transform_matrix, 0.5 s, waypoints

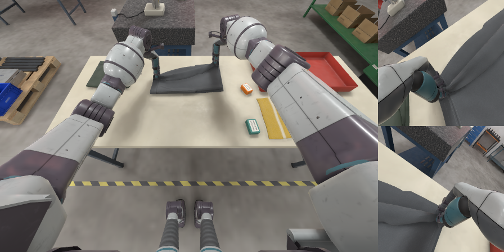R 1009 -187 54, -23 -1 -97, 97 5 -23, 0, tips 22 47 154, 31 64 155, 4 57 153. L 877 217 44, -34 -1 -94, -94 -4 34, 0, tips 22 -43 154, 30 -64 155, 6 -64 154. Base. Head 0 62. Camera 176 0 632, 47 0 -88, 0 -100 0
right matrix: -0.046 0.973 -0.228 1.009 0.999 0.045 -0.007 -0.187 0.004 -0.228 -0.974 0.054; gripper: 0.000; thumb: 0.022 0.047 0.154; index: 0.031 0.064 0.155; middle: 0.004 0.057 0.153
left matrix: 0.046 -0.939 -0.340 0.877 -0.999 -0.044 -0.012 0.217 -0.004 0.340 -0.940 0.044; gripper: 0.000; thumb: 0.022 -0.043 0.154; index: 0.030 -0.064 0.155; middle: 0.006 -0.064 0.154
base: 0.000 0.000 0.000
head: 0.001 1.083

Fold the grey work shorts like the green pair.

right matrix: -0.046 0.973 -0.227 1.012 0.999 0.046 -0.007 -0.186 0.004 -0.227 -0.974 0.045; thumb: 0.026 0.087 0.134; index: 0.028 0.036 0.141; middle: 0.007 0.048 0.147
left matrix: 0.043 -0.940 -0.338 0.879 -0.999 -0.042 -0.008 0.216 -0.007 0.338 -0.941 0.039; thumb: 0.027 -0.085 0.135; index: 0.028 -0.036 0.141; middle: 0.007 -0.052 0.148
head: -0.001 1.082
